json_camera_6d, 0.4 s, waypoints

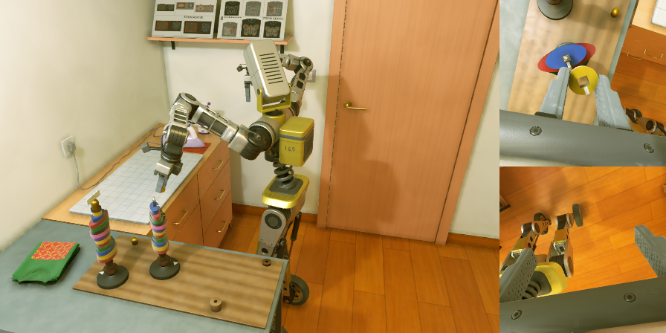R 17 -368 2042, 2 88 47, 41 -43 80, 110. L -303 67 1341, -35 79 51, 20 -46 86, 30. Base. Camera 1894, -2 -88 -47
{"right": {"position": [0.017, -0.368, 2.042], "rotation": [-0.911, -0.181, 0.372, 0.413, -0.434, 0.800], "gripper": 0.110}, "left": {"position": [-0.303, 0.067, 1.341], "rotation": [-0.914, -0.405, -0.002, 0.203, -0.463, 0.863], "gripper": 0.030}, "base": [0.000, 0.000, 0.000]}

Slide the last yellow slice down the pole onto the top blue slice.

{"right": {"position": [0.017, -0.368, 2.042], "rotation": [-0.911, -0.181, 0.372, 0.413, -0.435, 0.800], "gripper": 0.110}, "left": {"position": [-0.324, 0.079, 1.330], "rotation": [-0.915, -0.404, -0.004, 0.201, -0.464, 0.863], "gripper": 0.029}, "base": [0.000, 0.000, 0.000]}
